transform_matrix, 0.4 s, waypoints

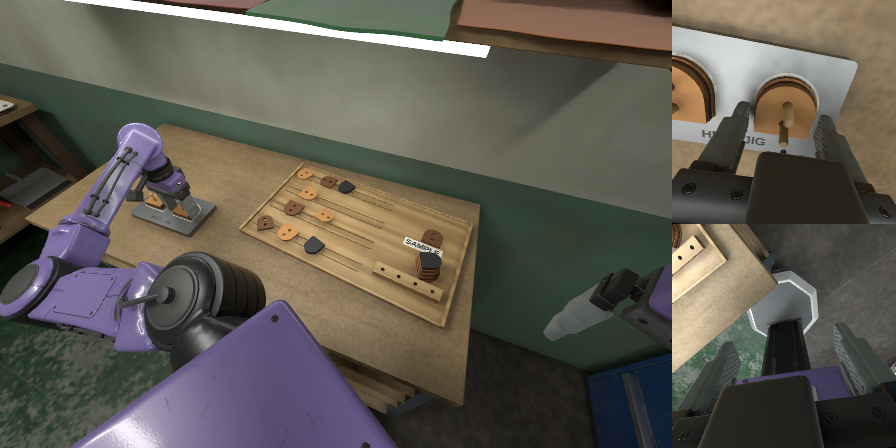R 326 -66 328, 0 0 -100, 0 -100 0, 94. L 100 721 40, -1 -1 -100, 47 -88 0, 65. Base. Head 50 51. Camera 99 59 596, 41 48 -78, 77 -64 0
right matrix: 1.000 0.000 0.000 0.326 0.000 -1.000 0.000 -0.066 0.000 0.000 -1.000 0.328; gripper: 0.094
left matrix: 0.884 0.467 -0.005 0.100 0.467 -0.884 -0.006 0.721 -0.007 0.003 -1.000 0.040; gripper: 0.065
base: 0.000 0.000 0.000
head: 0.871 0.888

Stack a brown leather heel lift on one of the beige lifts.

right matrix: 1.000 0.000 0.000 0.326 0.000 -1.000 -0.001 -0.066 0.000 0.001 -1.000 0.328
left matrix: 0.884 0.467 -0.004 0.101 0.467 -0.884 -0.006 0.719 -0.007 0.004 -1.000 0.062
